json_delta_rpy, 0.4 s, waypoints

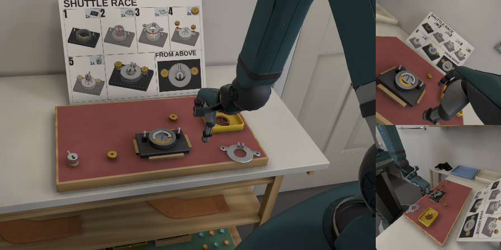R 543 -73 106, 15 6 -99, 95 -30 13, 46, tips 15 5 124, 15 89 126, 6 43 74. Base. Camera -46 398 689, 63 -47 -62, -53 -84 9

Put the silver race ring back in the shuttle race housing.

{"arm": {"position": {"x": -66.1, "y": -84.6, "z": -32.2}, "rotation": {"roll": 6.9, "pitch": -0.7, "yaw": -20.1}, "grip": 0.56, "thumb": {"thumb_x": 0.1, "thumb_y": -5.4, "thumb_z": -0.2}, "index": {"index_x": 0.4, "index_y": 3.9, "index_z": -0.3}, "middle": {"middle_x": -0.1, "middle_y": 0.4, "middle_z": -0.6}}, "base": {"forward": 0.1, "left": 0.0, "turn_left": 0.0}}
